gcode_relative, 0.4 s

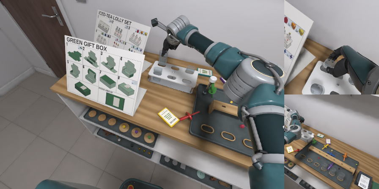R 766 57 1032, 4 24 -97, 99 -14 0, 23, tips 15 26 124, 24 63 126, 6 64 125, -10 43 56, -22 42 51. Base. Head 15 52. Camera 128 17 1446, 59 16 -79, 25 -97 0

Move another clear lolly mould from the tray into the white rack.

G91 G1 X1.8 Y0.2 Z-1.9 A0.5 B0.2 C-1.1 S8.6
